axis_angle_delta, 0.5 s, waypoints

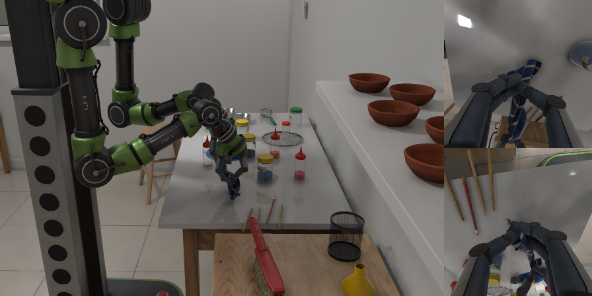R 438 -48 108, -2 17 -99, -100 -2 1, 0, tips 0 -4 142, 12 7 144, -12 7 145. L 403 93 102, 0 -7 -100, 98 21 -1, 0, tips 0 2 141, 12 -3 143, -12 -5 144. Base. Camera 507 -1347 728, -7 93 -37, 100 7 -1

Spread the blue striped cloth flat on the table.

right position: -0.1 -0.4 4.1; rotation: 0.01 0.08 -1.00 0.9; thumb: 0.0 1.4 -0.8; index: 0.0 -1.3 -0.6; middle: 0.0 -1.3 -0.6
left position: 0.6 0.1 4.3; rotation: -0.56 -0.16 -0.81 1.4; thumb: 0.0 -1.2 -0.7; index: 0.0 0.9 -0.4; middle: 0.0 1.1 -0.6
base: 0.0 0.0 0.0
